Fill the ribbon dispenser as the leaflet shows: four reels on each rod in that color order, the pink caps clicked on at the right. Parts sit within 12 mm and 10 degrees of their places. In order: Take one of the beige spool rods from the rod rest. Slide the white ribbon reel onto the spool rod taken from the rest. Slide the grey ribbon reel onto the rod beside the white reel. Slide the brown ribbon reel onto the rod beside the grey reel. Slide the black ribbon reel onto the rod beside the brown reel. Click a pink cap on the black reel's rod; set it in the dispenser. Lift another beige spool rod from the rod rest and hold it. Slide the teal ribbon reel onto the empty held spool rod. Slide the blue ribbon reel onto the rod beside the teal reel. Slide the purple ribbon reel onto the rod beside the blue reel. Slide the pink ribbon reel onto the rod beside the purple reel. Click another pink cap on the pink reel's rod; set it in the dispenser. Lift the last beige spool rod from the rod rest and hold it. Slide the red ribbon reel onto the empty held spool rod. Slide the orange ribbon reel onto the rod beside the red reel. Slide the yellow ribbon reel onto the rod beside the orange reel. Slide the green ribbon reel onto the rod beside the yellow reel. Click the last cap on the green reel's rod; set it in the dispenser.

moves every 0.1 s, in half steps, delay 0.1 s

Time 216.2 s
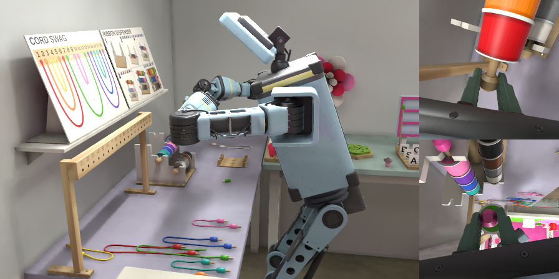C516 R475608696471559424595526484024e561585769 L463612639436574521574567490024e480575552

R497500486
R497502486
R499502484
R498502480
R496500480
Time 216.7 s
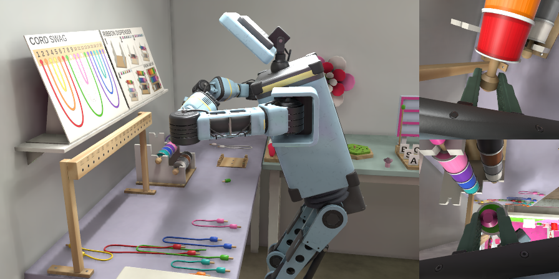C516 R475608692471559424595526484024e559586769 L463612639436574521574567490024e480575552

hold
R500500492500498500500
hold
hold
hold
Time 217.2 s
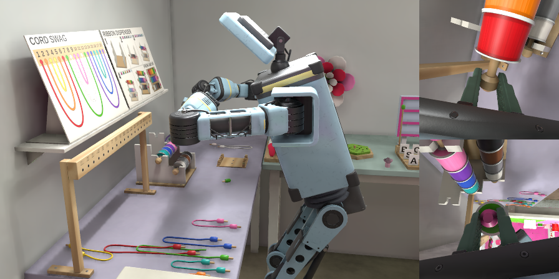C516 R474608691471559425595526484024e558586768 L463612638436574521574566490024e481575552

R502498498
R503498504
R504500507
R502500508
R501500506
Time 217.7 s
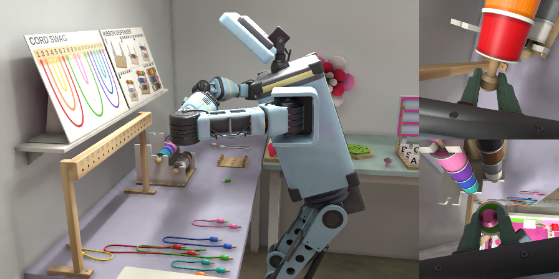C516 R474608691471559425595526484024e558586768 L463612639436574521574566490024e480575552

hold
hold
L499500496494494501500
L499500496490490500500
L497500496492492500500
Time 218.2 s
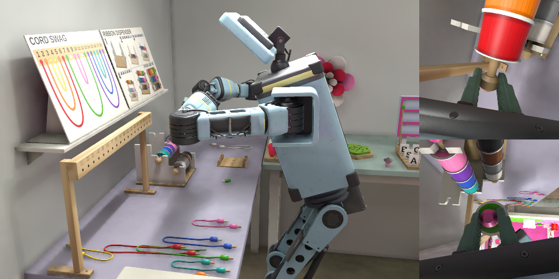C516 R474608692471559425595526484024e559586769 L463612639436574518574567490024e480574555

hold
hold
hold
R503498504500500500518
hold
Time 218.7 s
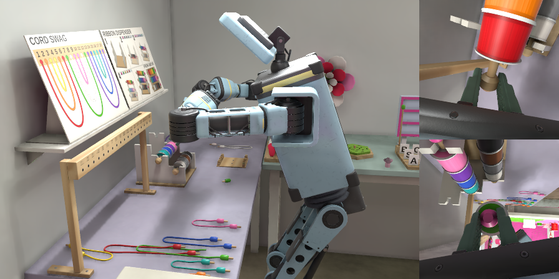C516 R474608692471559424595526484024e559586768 L463612639436575516574566490024e480574556

hold
hold
R499500506
R504498532
R514498558502496500500
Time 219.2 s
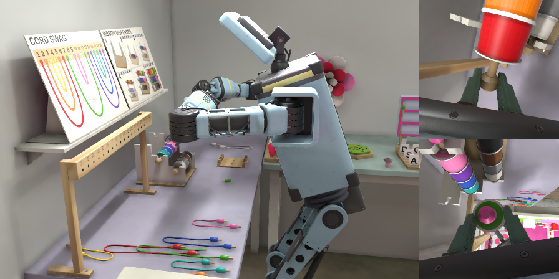C516 R475608693471559424595526484042e559586769 L463612639435575514574566490024e480574556

R522498561507484505500
R530500547513470512500 L498498502500500502500
R537502531518454519500 L478494515499500506500
R541502522525440522500 L453488530498502509500
R543504522527436523500 L431482544495502513500
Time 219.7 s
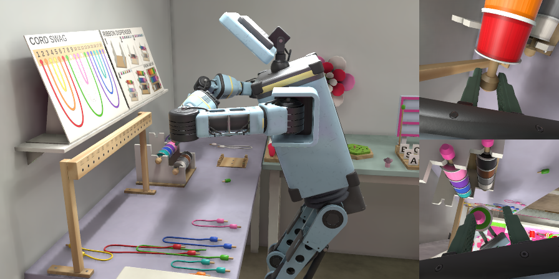C516 R483608706485565426592536514042e563584770 L460611641433573514572568489024e479573559

R545506521528434525500 L417480554495504517500
R544504524528434525500 L416486550497504515500
R544502524528434525500e489484498 L420494539496504511500
R541504522527436523500e494484499 L424504530498502509500
R537506523527436523500e494488499 L429512523
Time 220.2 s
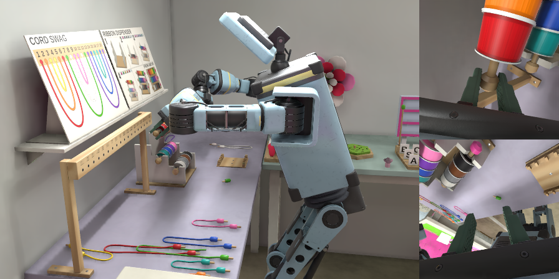C516 R495609713509583444555543572042e560581770 L438608653425565511563575483024e479571570

R533510524527436523500e494490499 L440518516
R529512521528436525500 L453516510
R522514520528434525500 L472510504
R516518517527434523500
R511522514527436523500
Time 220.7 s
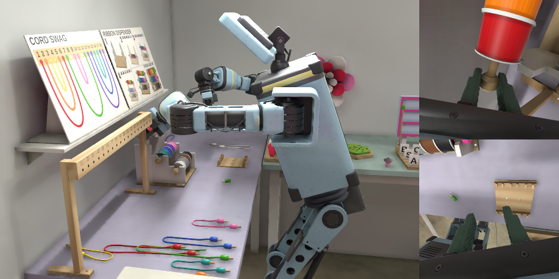C516 R502612719512596476492525596042e560580770 L425612657424564512562576483024e479573574

R506524511527438523500
R502522508522448520500
R497516507515462515500
R498508502507480507500
R500504500502494502500
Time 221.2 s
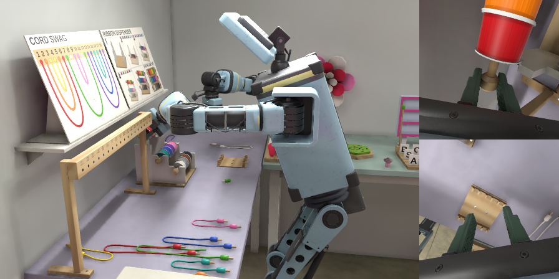C516 R503618721500600499446501584042e561581770 L426612656424564512562576483024e479573574

hold
R500500500
hold
hold
R500498500
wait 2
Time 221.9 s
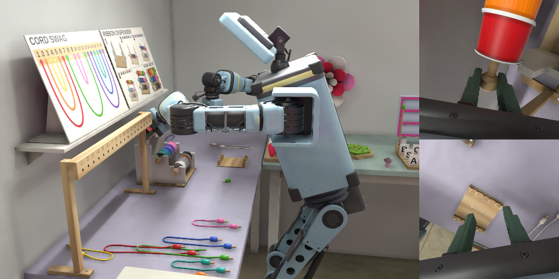C516 R503618721500600500445500584042e561581770 L426612656424564512562576483024e479573574

hold
L498500488
L494502479500502500500
L494506483492502502500
L500508498486500503500
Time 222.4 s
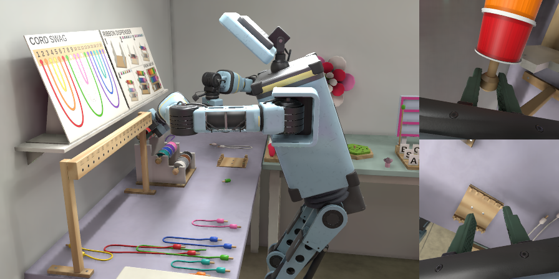C516 R503618721500600500445500584042e561581770 L425612653424564512562576482024e479573571

L504506518491500504500
L506506527
L506512519504500499500
L503520505506500499500
L500528498510500498500
